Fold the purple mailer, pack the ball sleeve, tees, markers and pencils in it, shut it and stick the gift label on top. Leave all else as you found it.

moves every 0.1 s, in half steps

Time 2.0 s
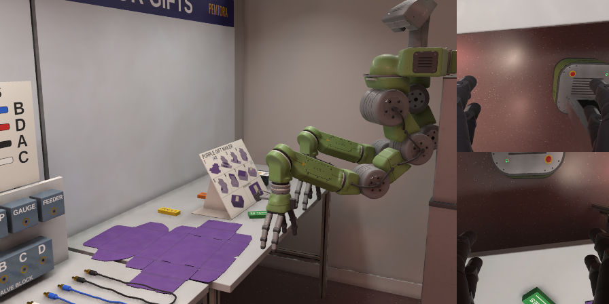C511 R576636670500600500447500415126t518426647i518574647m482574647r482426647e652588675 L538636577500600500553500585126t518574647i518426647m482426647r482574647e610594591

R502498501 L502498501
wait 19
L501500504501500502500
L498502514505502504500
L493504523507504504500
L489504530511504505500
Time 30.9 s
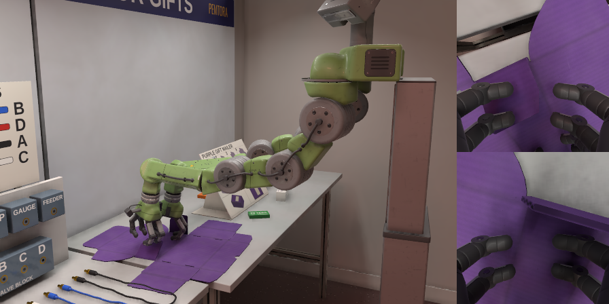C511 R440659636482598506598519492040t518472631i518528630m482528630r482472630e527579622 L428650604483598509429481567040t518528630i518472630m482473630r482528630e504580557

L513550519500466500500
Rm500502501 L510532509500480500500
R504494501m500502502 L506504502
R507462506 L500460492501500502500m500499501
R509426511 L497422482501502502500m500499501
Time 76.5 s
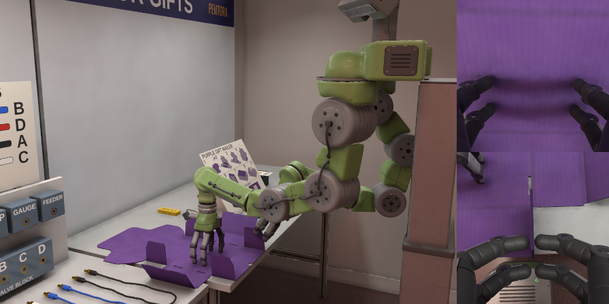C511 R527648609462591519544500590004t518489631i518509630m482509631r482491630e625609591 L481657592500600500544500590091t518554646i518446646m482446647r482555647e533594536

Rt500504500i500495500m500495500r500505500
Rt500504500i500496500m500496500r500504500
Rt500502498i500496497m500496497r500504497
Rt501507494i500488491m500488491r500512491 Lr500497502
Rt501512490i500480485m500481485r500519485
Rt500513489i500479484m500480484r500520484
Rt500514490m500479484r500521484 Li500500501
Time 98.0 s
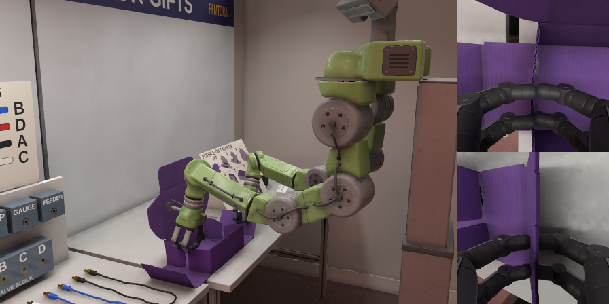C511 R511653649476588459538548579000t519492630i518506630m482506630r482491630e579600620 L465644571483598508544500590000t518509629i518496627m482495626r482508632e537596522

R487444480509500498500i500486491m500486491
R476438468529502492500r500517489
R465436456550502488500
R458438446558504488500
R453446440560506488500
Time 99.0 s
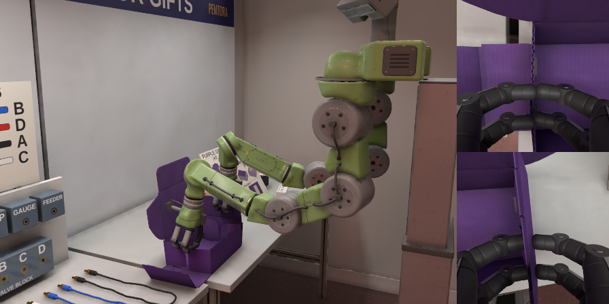C511 R495630624495597526546479586000t519491632i518505631m482508629r482493630e570593597 L465644571483598508544500590000t518509629i518496627m482495626r482507632e537596523

Rt500499500i500501500m500499500r500499500
Ri500502500m500501500r500498500
Rt500499499i500503500r500498500
Rt500499499i500503500m500501500r500497500
Rt500494498i500509500m500505499r500493500
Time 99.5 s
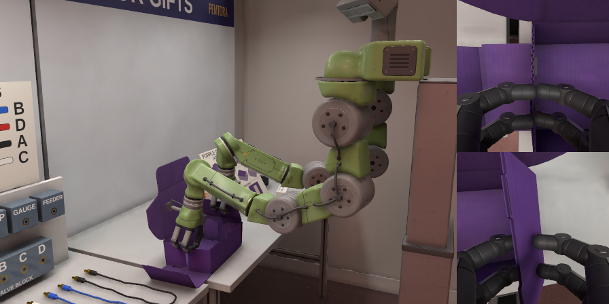C511 R494629622495596526546479586004t519488633i518508631m482511631r482491630e570593597 L465644571483598508544500590000t518509629i518496626m482495626r482507632e537596523

Rt500488498i500513500m500513499r500488500
Rt499484498i500517500m500520499r500484501 Li500502503r500491497
Rt499484500i500518500m500526501r500481502
Rt500490501i500514501m500523502r500486502 Lt500498500
Rm500510503 Li500501502
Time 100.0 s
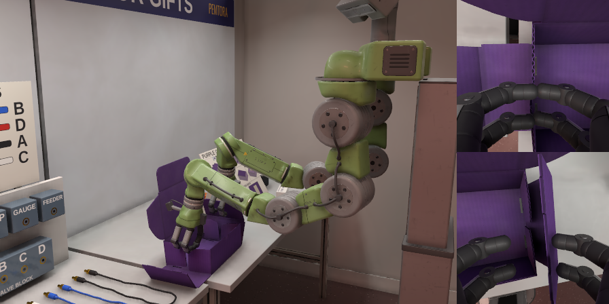C511 R494629622494596526547479586045t518469631i518529631m482537631r482470632e570593597 L465644571483598508544500590000t518510630i518498627m482495627r482507633e537596523

R505498506495500503500m500497501 Lr500492496
R516490524481498507500m500492500 Lt500498499
R531482545467494511500 Li500500502
R544472563459494513500
R551468575457494510500m500498500
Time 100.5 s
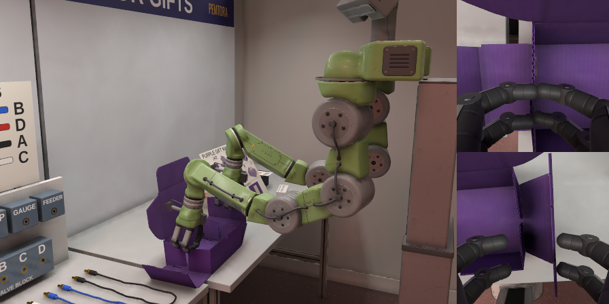C511 R499626630487599506545501589050t519467632i518533632m482534632r482467632e575593603 L465644571483598508544500590000t518510630i518497627m482495627r482507633e537596523

R553470582458496506500
R552482584461496505500 Li500498502r500494496
R548510583463498506500
R544540578463498506500
R533566558467500507500 Li500499502r500493496
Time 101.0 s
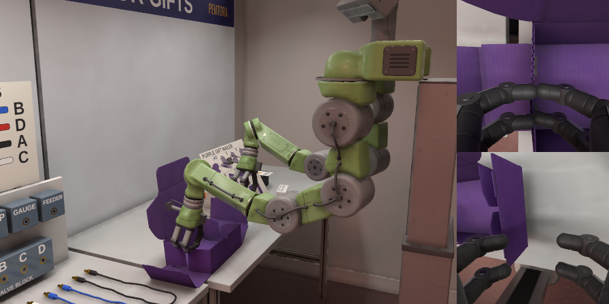C511 R512625651482593469541536584050t519467632i518533632m482533632r482467632e577588620 L465644571483598508544500590000t518509630i518497627m482495627r482507632e537596523

R519578533472500509500 Lt500499500
R505582504479500508500
R493568488486500506500
R494540486
R496512493499502502500
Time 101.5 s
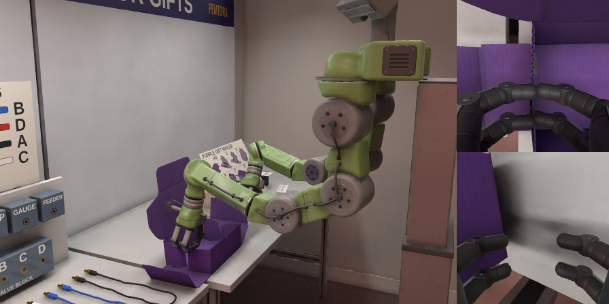C511 R514643654477585452538553576050t519467632i518533632m482533632r482467632e578594625 L465644572483598508544501590000t518509630i518497627m482495626r482507632e537596523

hold
hold
hold
hold
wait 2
R480508482500496500500
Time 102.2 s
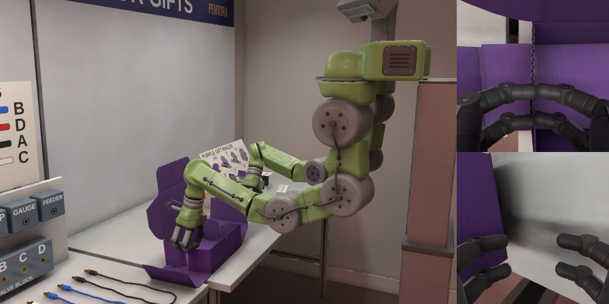C511 R514643654476585452538553576050t519467632i518533632m482533632r482467632e579595625 L465644571483598508544501590000t518509630i518497627m482495626r482507632e537596523

R462518466498494501500 Lt500498500
R454522459495492503500
R457520456497494503500
R459514440499496502500 Li500500502
R461508426
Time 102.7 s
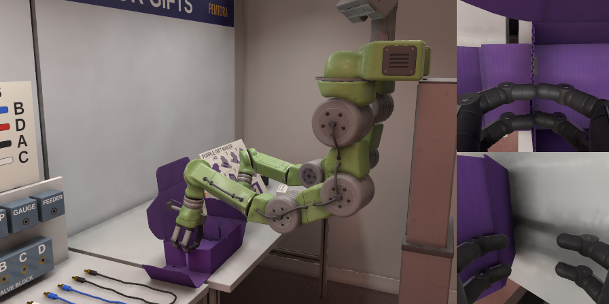C511 R504647644478583449533556576050t519467632i518533632m482533632r482467632e574597622 L465644572483598508544501590000t518509630i518496627m482495626r482507632e537596523

R469496430500500500500t499500500
R475484443
R479474452
R481470453t500496502
R478476454503500497500
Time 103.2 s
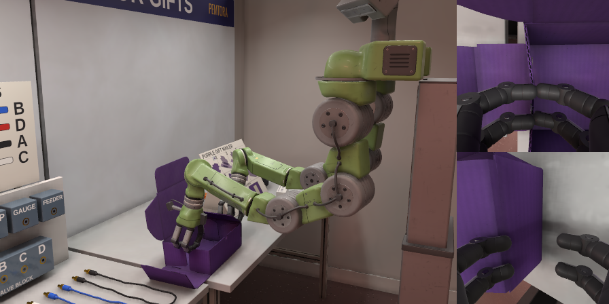C511 R497642628477583449533556576047t518470631i518533632m482533632r482470631e574598616 L465644572483598508544501590000t518509630i518496627m482495626r482507632e537596523

R478482456509500497500t500498501i500497499m500497499r500499500 Li500502502r500491496
R482494463516500496500t500501501i500495499m500495499r500505499
R485504475524500497500t500507499i500489497m500489497r500512496
R489516488537502496500t500511496i500484494m500484494r500517493 Lt500498499
R490526499546502499500t500514494i500482492m500482492r500519493
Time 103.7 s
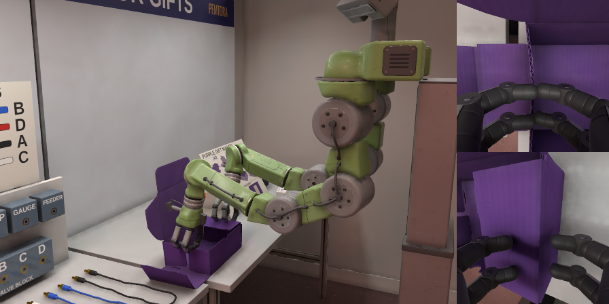C511 R493641621479590461534544583038t518472631i518526630m482526630r482476628e573599609 L465644572483598508544500590000t518510630i518497627m482495627r482508632e537596523

R489532507549504502500t500511495m500486494r500514496
R488536511550506507500t500503500i500495499m500496500r500507501
R488536511550508508500t500498502i500501502m500502502r500502502 Lt500498499
R492542512545508511500i500502503
R494540513536506521500t500499500i500500501m500500501r500506499 Li500500502
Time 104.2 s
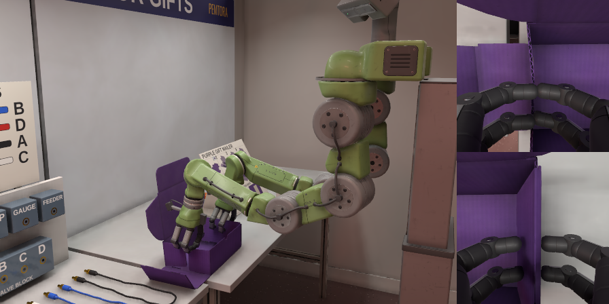C511 R490649623473596508539504592019t518481628i518516627m482516627r482481627e579605599 L465644571483598508544500590000t518510630i518498627m482495626r482508632e537596523

R496532513524502530500t500499500i500500501m500500501r500506500 Lt500498499
R500526515516500532500t500502499i500496498m500497499r500510497
R500520513513498527500i500496498m500496498r500511497
R501514511509498517500t500509498i500490497m500490497r500518495
Ri500491497m500491497r500517494
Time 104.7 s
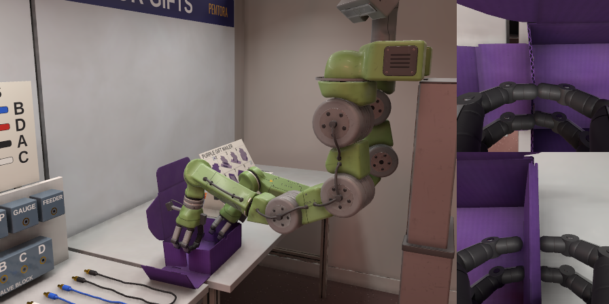C511 R488653625452585521540500592013t518484627i518513626m482512626r482485627e592611595 L465644571483598508544500590000t518510630i518498627m482495626r482507632e537596523

Rt500508498i500491497m500491497r500516495
R501506504500500500500t500502500i500495499m500496499r500511496
Rt500497502i500502502m500502502r500504500
Rt500495502i500505503m500505503r500500501 Lt500499499
R499508504t500498501i500503502m500503502
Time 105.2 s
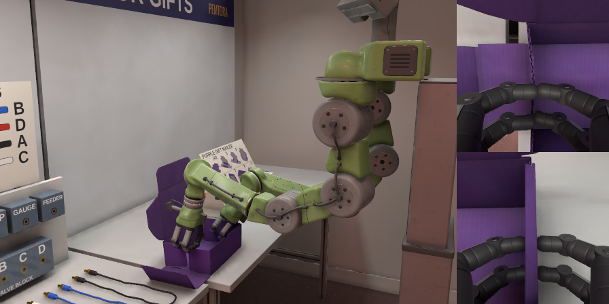C511 R489653626451585521540500592010t518486628i518512627m482512627r482488628e593611595 L465644571483598508544500590000t518510630i518498627m482495626r482507632e537596523

R499512502t500502499i500499499m500499499r500501500
R500514500i500496498m500496498
R500514500t500503499r500502499 Li500499502
R500514500i500498499
hold
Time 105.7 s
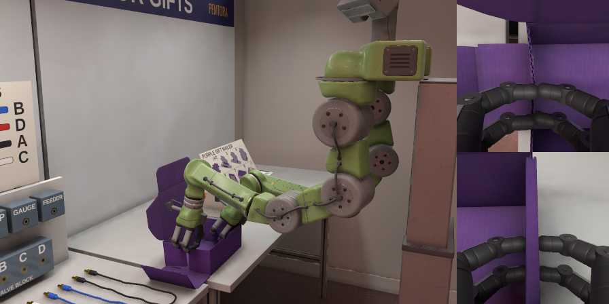C511 R488655626451584521540500592008t518488627i518512627m482511626r482487628e593612595 L465644572483598508544500590000t518511630i518498627m482495626r482507632e537596523

Rt500498503i500503504m500503504r500499502
Rt500502501i500497501m500497501r500505499
Rt500506498i500491497m500491497r500510496
Rt500509495i500486492m500487493r500514492
Ri500488493r500512493
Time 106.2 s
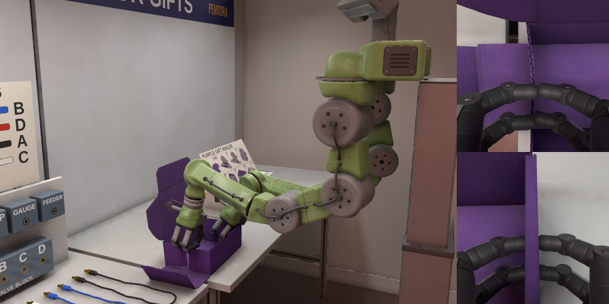C511 R488655626452585521540500592005t518490628i518511628m482511628r482490628e593611595 L465644572484598508544500590000t518511630i518498627m482495626r482508632e537596523

Lt500498499
hold
R500516500
R500522500t501506497
hold
R500518500t500505497i500490495m500490495r500509495
Rt500502499i500496498m500496498r500504498
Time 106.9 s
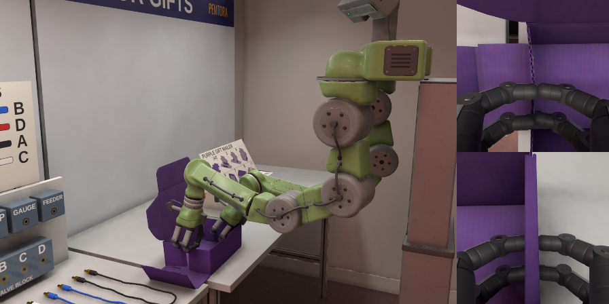C511 R488655626452585521540500592005t518490628i518511628m482511628r482490628e593611595 L465644571484598508544500590000t518510630i518498627m482495626r482507632e537596523

Rt500499500i500500501m500500501r500500501
Rt500499500i500501500m500501500r500499500
Rt500498500i500502500m500502500r500498500
Rt500497500i500502500m500502500r500497500
R500516500t500497500i500503500m500503500r500497500
hold
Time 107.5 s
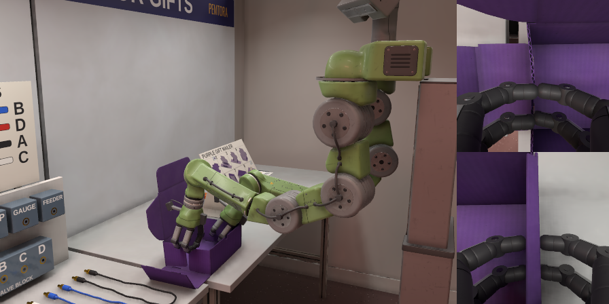C511 R488656625452585520539500592012t518486629i518514629m482514628r482486629e592611595 L465644571483598508544500590000t518510630i518498627m482495626r482507632e537596523

Rm500501500
Ri500499500m500499500
Ri500499500m500499500
hold
Rr500500499
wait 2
R499524502r500501500
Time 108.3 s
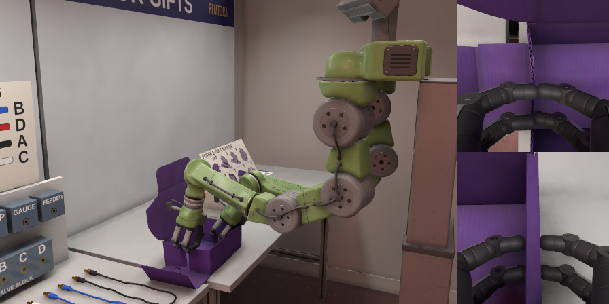C511 R488656625452585520539500592013t518486628i518514629m482514628r482485628e592611595 L465644571483598508544500590000t518510630i518498627m482495626r482507632e537596523

R499532502
R502540501r500502500
R501544502
R501544502
R501540502 Li500500501
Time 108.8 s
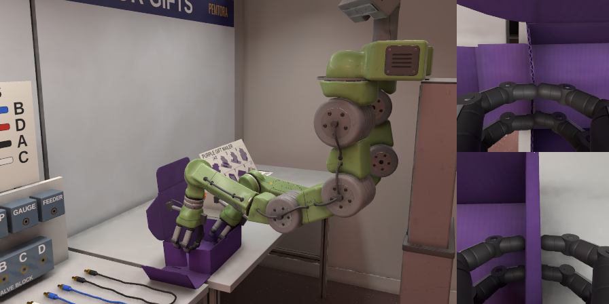C511 R488656625453586519539501592013t518486628i518514629m482514628r482485628e591611596 L465644571483598508544500590000t518510630i518497627m482495626r482507632e536596523

R501526502
R501514502
R499510504 Lt500498499
Li500500502
hold
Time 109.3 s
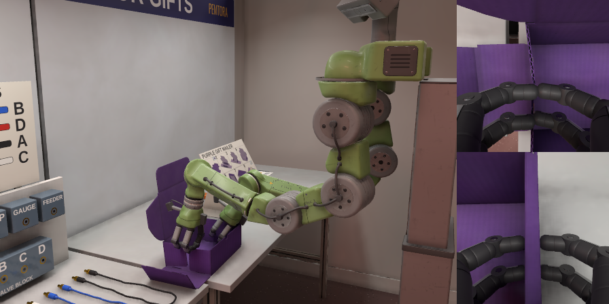C511 R488656625453586520539500592013t518486628i518514629m482514628r482485629e592611596 L465644571484598508544500590000t518510630i518498627m482495626r482507632e537596523

Rr500502499
L506522495r500492496
R500510500 L506502495t500501500i500495503m500498504r500496497
R502506501t500501502i500500502m500500502r500498502 L507478492t500507501i500487504m500491504r500505498
Rt500504502i500497502m500498502 L500456477503498505500t500512502i500482503m500487504r500511498
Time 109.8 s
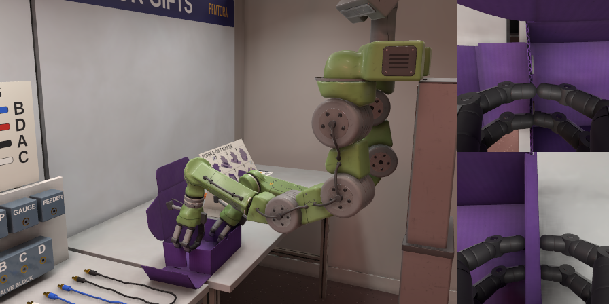C511 R488656625452586520539500592013t518486629i518514629m482514629r482485629e593611595 L466642571485599507544500590003t518512630i518493629m482493629r482507631e537596522

Rm500497502 L494444458505496512500t500509500i500485501m500488502r500512499
Rt500499501i500496501m500496501 L485452431510496515500
Ri500499500m500495500 L477466410513496514500i500497500
Rt500502499i500497498m500497498r500503499 L470490405520498497500t500499500
Rt500507496i500492495m500493495r500509496 L467510413524502476500i500501500
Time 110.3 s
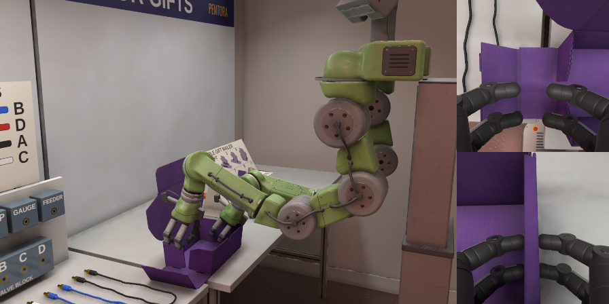C511 R488655626452585521539500592010t518486631i518512631m482511631r482484630e593611595 L461632553476596517542494591026t518521630i518479631m482481631r482519630e543597513

R500508500t500511494i500487492m500488492r500514493 L468526419528506460500
Rm500488492 L469532422530508455500
L473530429528508456500
L480524442523506463500t500499500i500501500
L489512466513504479500
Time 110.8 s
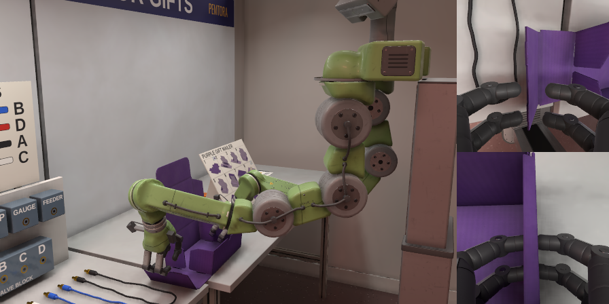C511 R488656626452585521539500592004t518490630i518510630m482510630r482489628e593611595 L455638535510591541539459583024t518520631i518480631m482481631r482519630e523590505

hold
L502500501
hold
L502500501
L504502495
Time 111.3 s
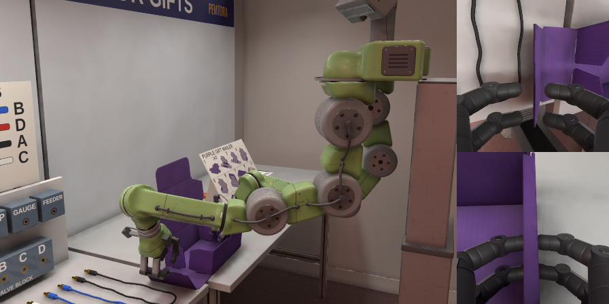C511 R488656625452585521539500592004t518490630i518510630m482510630r482489628e593611595 L454639532516589544537454581022t518519631i518481630m482481631r482519630e521589504

L509504492502502501500
L513518504
L515532521
L516544532
L516548536
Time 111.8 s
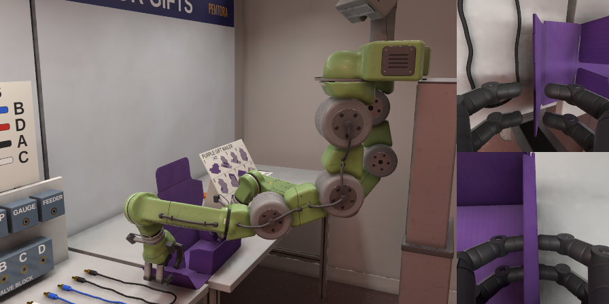C511 R488656625452585521539500592004t518490630i518510630m482510630r482489628e593611595 L457646535516588544538453580022t518519631i518481631m482481631r482519630e524593505

L519546535
L517538528t500498500i500503500m500503499r500498500
L509524517t500495500i500505500m500505499r500495500
Lm500505500
Lt500496500i500505500m500505500r500495500
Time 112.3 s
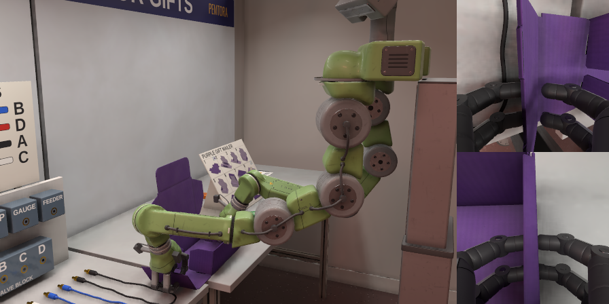C511 R488656625452585521539500592004t518490630i518510630m482510630r482489628e593611595 L459654541516588544538453580015t518515631i518485631m482485630r482516630e526597507

Lt500497500i500505500m500505500r500495500
Lt500497500i500505500m500505500r500495500
L502498501t500497500i500505500m500505500r500495500
Lt500496500i500505500m500505500r500495500
Lt500496500i500505500m500505500r500495500
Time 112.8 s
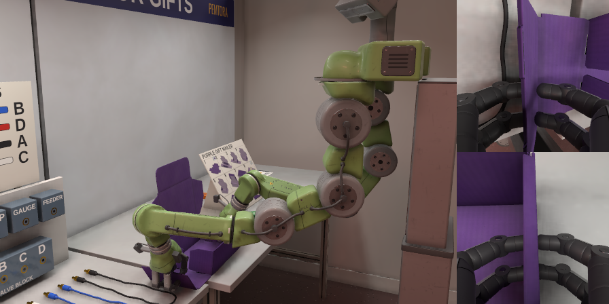C511 R488656625452585521539500592004t518490630i518510630m482510630r482489628e593611595 L459654541516588544538453580004t518510631i518491631m482492631r482509631e526597507

Lt500496500i500500499m500504500r500501500
Lt500496500m500500499r500500499
Lt500499499i500504498m500503498r500496498
L502498501t500496496i500511494m500510494r500489494
L503488503t500492494i500517491m500516490r500484491
